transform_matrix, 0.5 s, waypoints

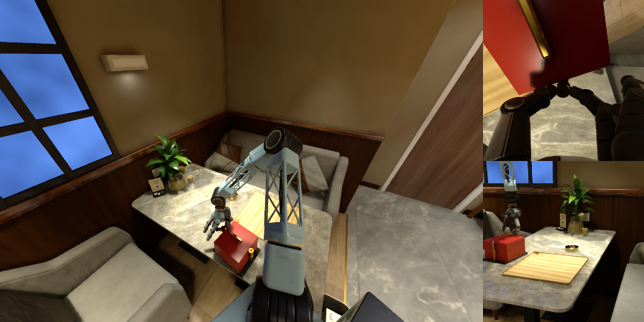R 600 -133 160, 0 0 -100, 12 99 0, 21, tips 0 -24 176, 30 109 169, 0 20 177, -30 109 169. Base. Camera 12 151 1089, 67 -50 -55, -60 -80 0
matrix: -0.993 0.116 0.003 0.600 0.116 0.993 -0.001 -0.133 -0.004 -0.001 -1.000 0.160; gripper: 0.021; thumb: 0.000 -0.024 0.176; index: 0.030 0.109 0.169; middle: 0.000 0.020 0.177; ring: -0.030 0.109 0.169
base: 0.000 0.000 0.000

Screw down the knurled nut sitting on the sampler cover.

matrix: -0.538 0.843 -0.003 0.600 0.843 0.538 0.003 -0.133 0.005 -0.001 -1.000 0.160; gripper: 0.007; thumb: 0.000 -0.015 0.173; index: 0.030 0.099 0.175; middle: 0.000 0.009 0.173; ring: -0.030 0.098 0.176
